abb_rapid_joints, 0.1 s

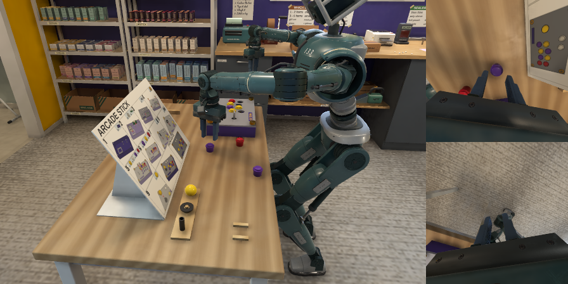R joints 113 95 -102 124 -85 100 82, 310 -410 123, 0 0 -100, -79 -61 0, 25. L joints 105 53 -112 97 -82 79 -74, 482 283 67, 0 0 -100, 90 -43 0, 39. Torso joints 326. Base. Camera 378 1232 572, 8 -87 -49, -100 -10 0
T_ROB_R: MoveAbsJ [113.1,95.0,-101.8,124.3,-85.1,100.4,82.4], vmax, fine, tool0;
T_ROB_R: g_MoveTo 24.6;
T_ROB_L: MoveAbsJ [105.3,52.6,-112.1,96.8,-81.8,79.3,-73.7], vmax, fine, tool0;
T_ROB_L: g_MoveTo 38.5;
Set_torso [326.5];
Set_base [0.0,0.0,0.0];

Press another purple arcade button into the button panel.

T_ROB_L: MoveAbsJ [105.3,52.6,-112.1,96.7,-81.9,79.3,-73.7], vmax, fine, tool0;
Set_base [0.1,0.1,0.0];
